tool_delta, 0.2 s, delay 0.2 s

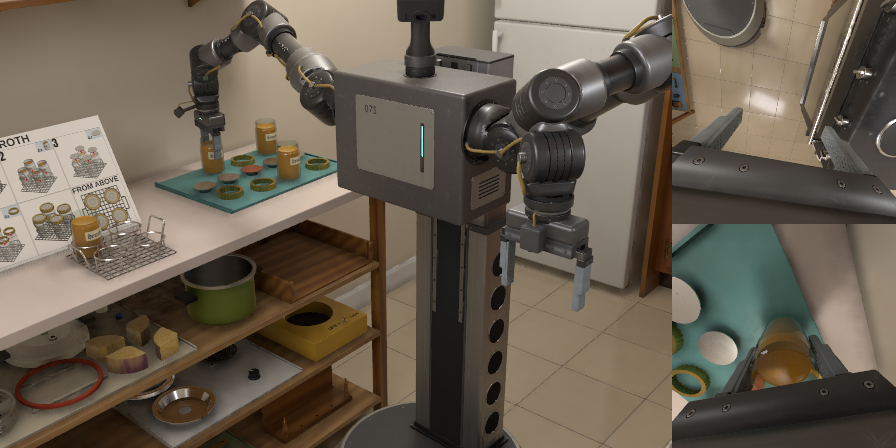R -393 731 2281, 0 100 0, -54 0 84, 68. L 288 573 1069, 0 100 0, 70 0 -71, 110. Base. Camera 801, -1 39 92, 100 4 0

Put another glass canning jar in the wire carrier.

R500500459500500500487 L500500500 B500500500
